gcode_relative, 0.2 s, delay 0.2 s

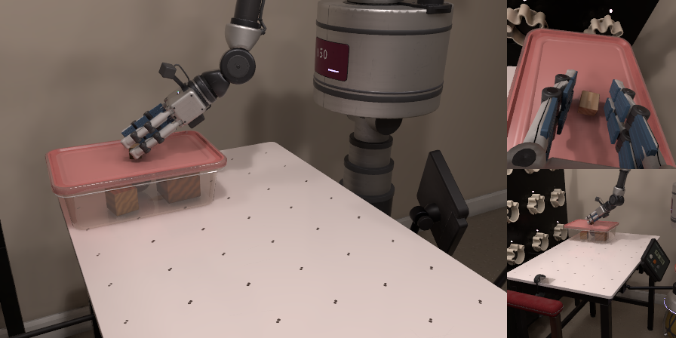R 689 87 900, 80 -21 -56, -25 -97 0, 46. Camera 911 1078 1261, -41 -82 -40, -90 44 0

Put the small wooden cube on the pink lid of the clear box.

G91 G1 X-17.9 Y4.8 Z30.9 A0.0 B0.0 C0.0 S66.0
